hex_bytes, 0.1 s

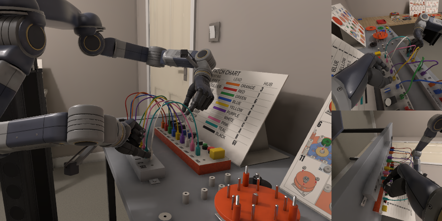R -55 262 629, 70 63 34, -36 -11 93, 0, tips 13 40 122, 18 51 124, 6 45 63, -10 43 56, -22 42 51. L 70 188 829, -54 82 -20, -35 0 94, 8, tips 15 -30 124, 15 -64 125, 7 -43 74, -10 -40 66, -21 -39 60. Base. Camera 316, 0 22 98, 100 0 0

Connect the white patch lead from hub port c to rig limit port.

814802803800800800FFF8008008008008008008008008008008008008008008007FB7FE800800800800EA1800800800800800800800800800800800800800800800800800800
